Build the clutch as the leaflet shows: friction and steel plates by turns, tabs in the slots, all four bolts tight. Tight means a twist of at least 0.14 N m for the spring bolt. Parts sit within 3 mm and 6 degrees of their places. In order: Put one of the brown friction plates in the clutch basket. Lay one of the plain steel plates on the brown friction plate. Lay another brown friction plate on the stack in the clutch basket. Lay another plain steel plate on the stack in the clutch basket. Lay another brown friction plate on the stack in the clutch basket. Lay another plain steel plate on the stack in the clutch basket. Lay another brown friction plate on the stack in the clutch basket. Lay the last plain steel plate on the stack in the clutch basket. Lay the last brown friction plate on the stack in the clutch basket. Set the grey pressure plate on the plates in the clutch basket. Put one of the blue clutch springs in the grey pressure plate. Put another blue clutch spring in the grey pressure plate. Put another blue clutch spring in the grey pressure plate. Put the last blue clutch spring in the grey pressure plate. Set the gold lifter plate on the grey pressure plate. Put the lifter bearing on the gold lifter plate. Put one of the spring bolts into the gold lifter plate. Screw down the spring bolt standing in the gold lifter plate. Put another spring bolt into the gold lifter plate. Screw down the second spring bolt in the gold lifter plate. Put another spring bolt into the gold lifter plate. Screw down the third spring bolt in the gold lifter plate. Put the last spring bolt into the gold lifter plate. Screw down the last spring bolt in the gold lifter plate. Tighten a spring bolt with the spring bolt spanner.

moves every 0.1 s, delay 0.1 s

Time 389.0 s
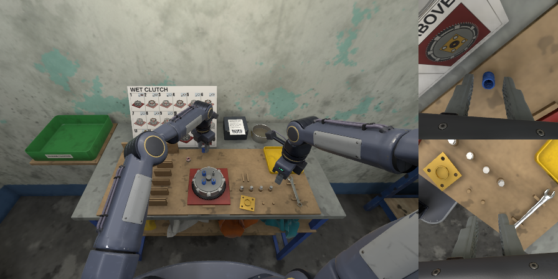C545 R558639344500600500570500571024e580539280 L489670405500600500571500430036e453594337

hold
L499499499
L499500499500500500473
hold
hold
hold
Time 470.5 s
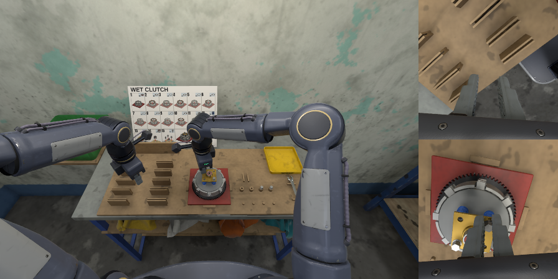C545 R490652362500600500473500596009e552562325 L433639343500600500571500430024e408541280

R500499502500550500500e491494496
R501499502500560500500
R502499502500561500500
R503499502500562500500
R503499502500563500500
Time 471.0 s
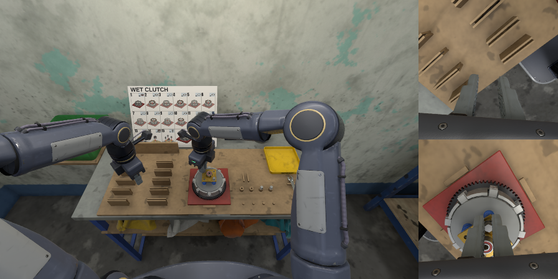C545 R490652363500600500557500582009e548559322 L433639343500600500571500430024e408541280

R504499501500563500500
R504499500500561500500e490492492
R504499500501554500500e492494493
R504499499501546500514
R503499499500528500505
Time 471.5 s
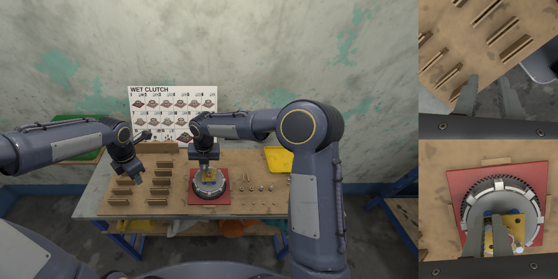C545 R491652364500600500600500500009e542554318 L433639343500600500571500430024e408541280

R502499499500507500500
R500499499500477500500
R498499499500453500500
R497500499500441500500
R497500498500439500500
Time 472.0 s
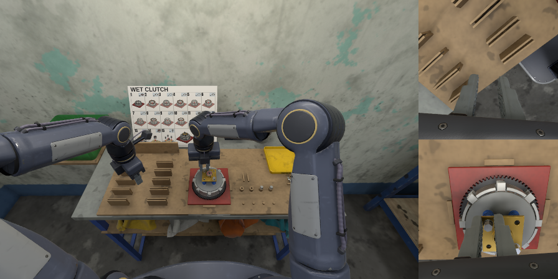C545 R491652364500600500598500519014e543554318 L433639343500600500571500430024e408541280

R498499497500439500500
R498499496501438500500
R499499496501438500500e513511510
R499500495500439500500e513512510
R500500496500444500500e511511509
